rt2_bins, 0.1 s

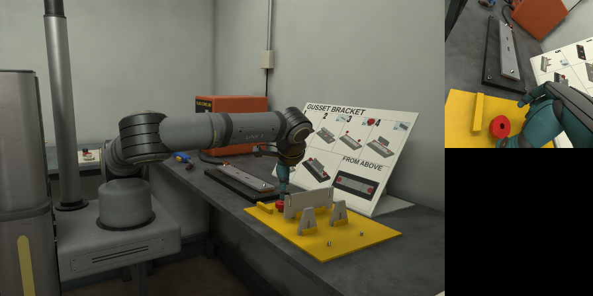R 422 -185 56, 0 0 -100, 62 78 0, 38, tips 13 5 104, 13 74 105, 5 37 63. Base. Camera -94 -807 336, 47 86 -21, 88 -47 1

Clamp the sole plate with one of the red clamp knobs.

0 128 128 123 128 128 128 156 128 128 128 128 129 128 128 128 128 128 128 128
